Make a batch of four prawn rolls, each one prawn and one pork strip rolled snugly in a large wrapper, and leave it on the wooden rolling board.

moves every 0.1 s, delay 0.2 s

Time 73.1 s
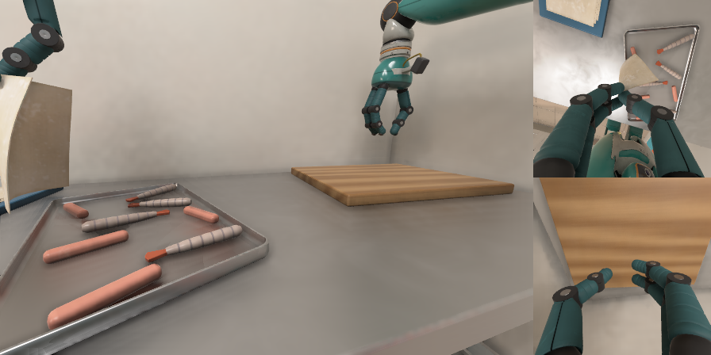C512 R570498374500600499402500479026t500478646i512521646m488521646e599451306 L437486302494600496581507558000t500503645i512495647m488495647e387442255 E482512

L514499502500481500500
L514498502501482500500
L515501503500482500500
L516500504500482500500
L517500504500482500500
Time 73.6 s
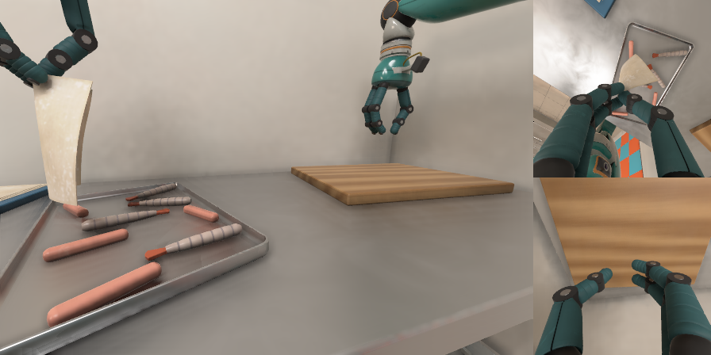C512 R570498374500600500402500479026t500478646i512521646m488521646e598450306 L445485304497600495556506583000t500503645i512495647m488496647e392438258 E482512

L516499505501482500500
L516499505501482500500
L516500506500482499500
L516500507500482499500
L517500507500482500500
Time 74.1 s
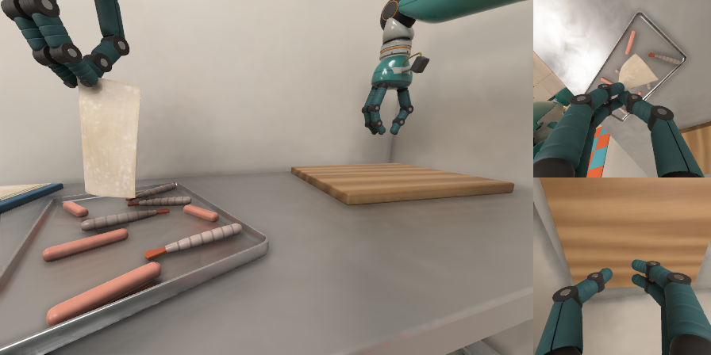C512 R570498374500600500402500479026t500478646i512521646m488521646e598450306 L454485306498600495527505596000t500503645i512495647m488496647e397437262 E482512

L517501507499482500500
L518501507499482500500
L518499507498482500500
L519499507498482499500
L520500508498482499500
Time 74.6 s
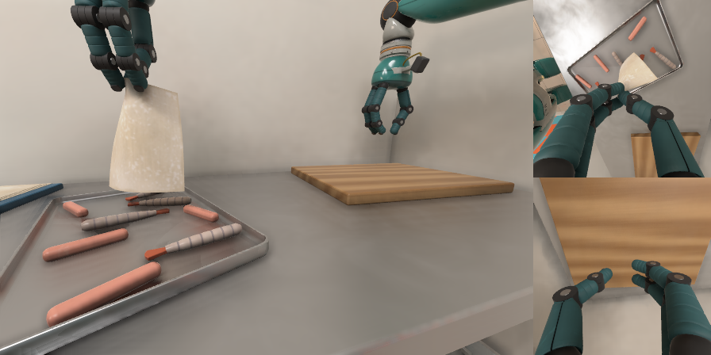C512 R570498374500600500402500479026t500478646i512521646m488521646e598450306 L464485310501600493489507599000t500503645i512495647m488496647e407435268 E482512

L520500509497482499500
L519501508497484499500
L511501505498490499500
hold
L500500500
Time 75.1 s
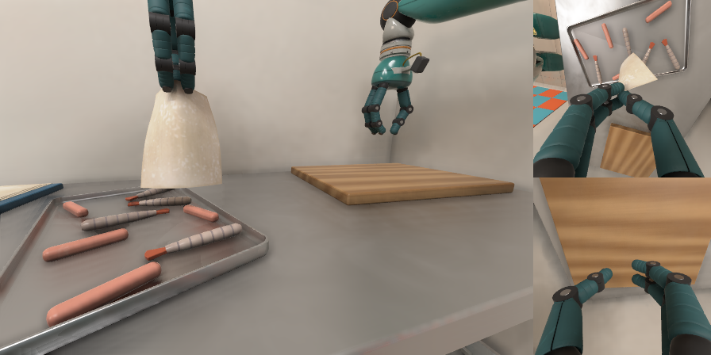C512 R570498374500600500402500479026t500478646i512521646m488521646e598450306 L475486314505599489459513590000t500503645i512495647m488496647e416435272 E482512

hold
hold
L509500503498493499500
L517500507497485498500
L521501509496482498500
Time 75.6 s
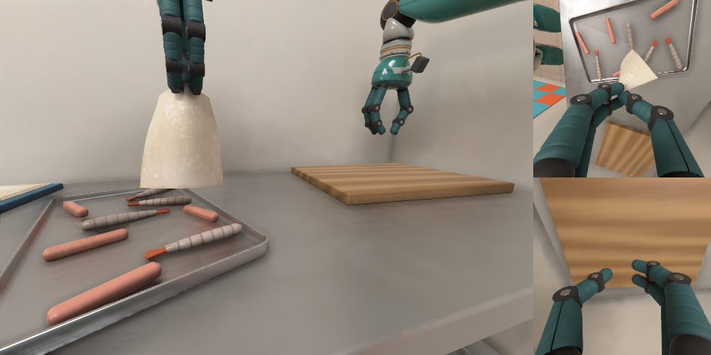C512 R570498374500600500402500479026t500478646i512521646m488521646e598450306 L476485315506599488456513589000t500503645i512495647m488496647e417435273 E482512

L522501510496482497500
L523501510496483496500
L523501510496483496500
L523501511497483496500
L524500511497483496500
